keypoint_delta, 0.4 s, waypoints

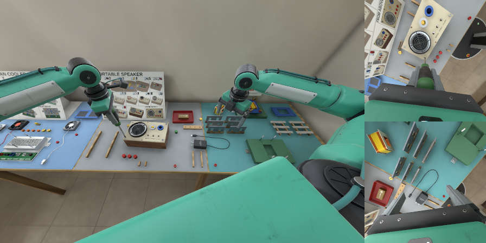R 222 427 397, 0 100 0, 64 0 -77, 110. L -292 388 357, 2 100 1, 25 1 -97, 29. Base. Head -20 49. Camera 612, 0 75 66, 100 0 0

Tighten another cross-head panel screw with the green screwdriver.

R500500500 L499503500476499524526500461 B500500500 E500500
